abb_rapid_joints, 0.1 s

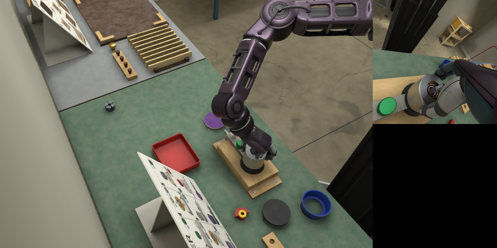R joints 85 44 -113 77 131 -74 -113, 448 -191 102, 0 0 -100, -66 75 0, 56, tips 13 6 105, 20 76 106, 5 74 106, -8 35 47, -19 35 43. Torso joints 797. Base. Camera 873 152 861, -31 -54 -78, -87 50 0
MoveAbsJ [85.1,44.0,-113.0,77.1,130.8,-73.9,-112.9], vmax, fine, tool0;
g_MoveTo 56.1;
Set_thumb [13.3,6.2,104.6];
Set_index [19.9,75.7,106.4];
Set_middle [5.4,74.1,105.6];
Set_ring [-8.3,35.2,47.4];
Set_little [-18.6,34.7,42.7];
Set_torso [796.8];
Set_base [0.0,0.0,0.0];

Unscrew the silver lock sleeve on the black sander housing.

MoveAbsJ [85.2,43.9,-113.1,77.2,130.6,-74.0,-112.6], vmax, fine, tool0;
g_MoveTo 41.6;
Set_thumb [13.0,8.1,104.5];
Set_index [19.8,75.1,106.9];
Set_middle [5.4,73.1,105.5];
Set_ring [-8.8,35.1,47.5];
Set_little [-18.2,34.8,43.5];
Set_base [0.0,-0.2,0.0];
